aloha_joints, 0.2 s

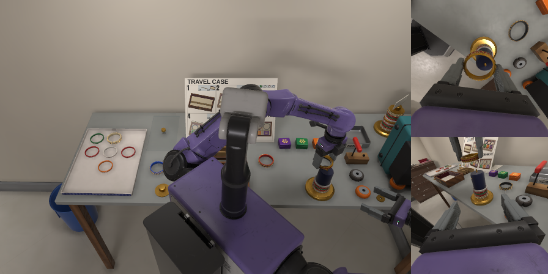R joints 82 45 73 59 152 91 -138, 583 -179 877, -8 97 -21, 100 8 0, 94. L joints 137 -13 25 72 12 -76 -51, 552 16 942, -1 1 -100, 97 -23 -1, 69. Torso joints 672. Base. Camera -271 -296 1858, 44 55 -71, 76 -65 -2
[2.385, -0.227, 0.429, 1.259, 0.216, -1.326, -0.893, 0.74, 1.427, 0.780, 1.272, 1.038, 2.654, 1.596, -2.407, 1.00, 0.672, 0.000, 0.000, 0.000]

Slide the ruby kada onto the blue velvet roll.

[2.285, -0.237, 0.464, 1.181, 0.138, -1.306, -0.888, 0.72, 1.430, 0.783, 1.272, 1.045, 2.654, 1.594, -2.404, 1.00, 0.671, 0.000, 0.000, 0.000]
